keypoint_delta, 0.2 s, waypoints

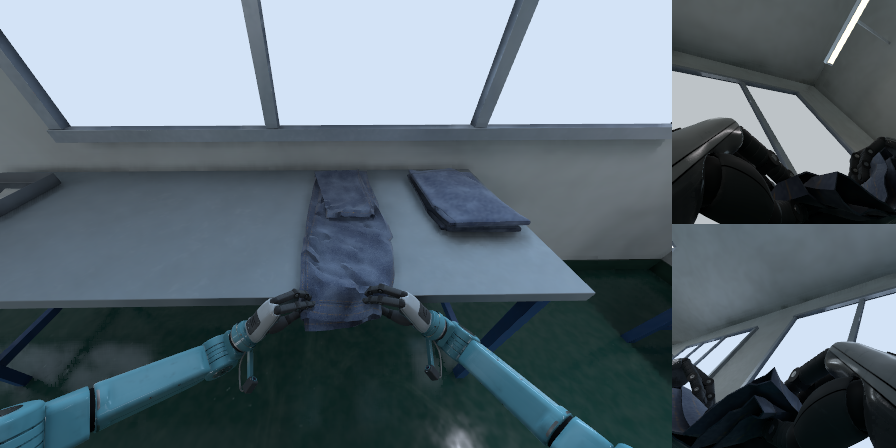R 80 481 289, -91 22 36, -19 -98 11, 3, tips 17 40 123, 24 57 125, 5 58 125. L -66 480 279, 86 22 46, -18 98 -13, 2, tips 15 -35 125, 22 -52 126, 2 -52 127. Base. Head 0 40. Camera 490, 0 64 77, 100 0 0

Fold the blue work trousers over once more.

R501485499499503495501512497t502524489i497483493m500491496 L499485501502504496500513497t504467485i497519491m503512493 B500500500
